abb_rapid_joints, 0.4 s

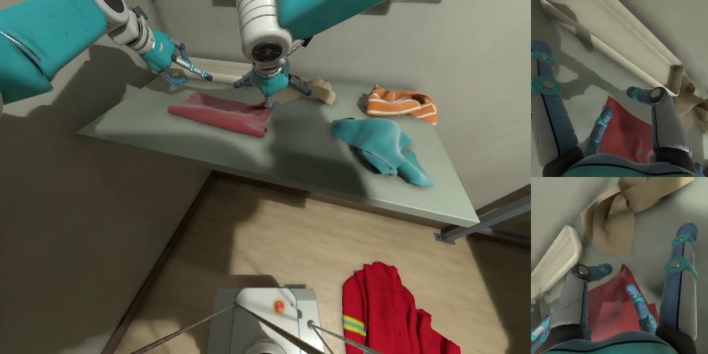R joints 81 10 -99 65 41 -63 -75, 599 -16 837, 68 -9 -73, -72 13 -68, 31, tips 0 -22 123, 90 0 114, 0 22 123, -90 0 114. L joints 48 9 8 49 24 -56 148, 708 234 837, 62 -28 -73, 64 -36 68, 31, tips 0 22 123, 96 0 108, 0 -22 123, -96 0 109. Torso joints 468. Base. Head 0 52. Camera 152 0 1054, 61 0 -79, 0 -100 0
T_ROB_R: MoveAbsJ [80.8,10.5,-98.6,64.9,40.6,-63.0,-75.5], vmax, fine, tool0;
T_ROB_R: g_MoveTo 30.9;
T_ROB_R: Set_thumb [0.0,-22.4,123.4];
T_ROB_R: Set_index [89.7,0.0,114.1];
T_ROB_R: Set_middle [0.0,21.9,123.1];
T_ROB_R: Set_ring [-89.9,0.0,113.9];
T_ROB_L: MoveAbsJ [47.9,8.8,8.3,48.9,24.1,-56.0,148.1], vmax, fine, tool0;
T_ROB_L: g_MoveTo 30.8;
T_ROB_L: Set_thumb [0.0,22.3,123.3];
T_ROB_L: Set_index [95.9,0.0,108.3];
T_ROB_L: Set_middle [0.0,-21.8,122.9];
T_ROB_L: Set_ring [-96.2,0.0,108.6];
Set_torso [467.9];
Set_base [0.0,0.0,0.0];
Set_head [0.0,52.0];

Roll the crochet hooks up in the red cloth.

T_ROB_R: MoveAbsJ [81.4,20.7,-95.5,81.7,39.7,-68.4,-65.3], vmax, fine, tool0;
T_ROB_R: g_MoveTo 36.5;
T_ROB_R: Set_thumb [0.0,-25.4,123.4];
T_ROB_R: Set_index [93.6,0.0,111.1];
T_ROB_R: Set_middle [0.0,25.6,123.1];
T_ROB_R: Set_ring [-94.1,0.0,110.0];
T_ROB_L: MoveAbsJ [47.4,11.5,2.1,58.2,24.4,-67.0,143.9], vmax, fine, tool0;
T_ROB_L: g_MoveTo 38.2;
T_ROB_L: Set_thumb [0.0,26.5,123.3];
T_ROB_L: Set_index [95.7,0.0,108.4];
T_ROB_L: Set_middle [0.0,-26.7,123.0];
T_ROB_L: Set_ring [-96.4,0.0,108.8];
Set_base [-0.2,0.0,0.0];
Set_head [-0.1,52.0];
